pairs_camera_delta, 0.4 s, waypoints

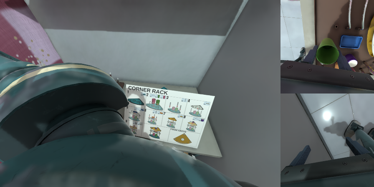R 236 923 414, 3 71 71, -94 -22 26, 110. L -405 85 581, 0 69 72, 30 -69 66, 56. Base. Head 52 46. Camera 1383, 0 -70 -72

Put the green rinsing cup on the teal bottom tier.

R: position x=+0 y=+0 z=+0 | L: position x=+20 y=-57 z=-43 rotation rx=-0.3 ry=+0.2 rz=+0.3 grip=-3 | base forward=+0 left=+0 turn_left=+0.0
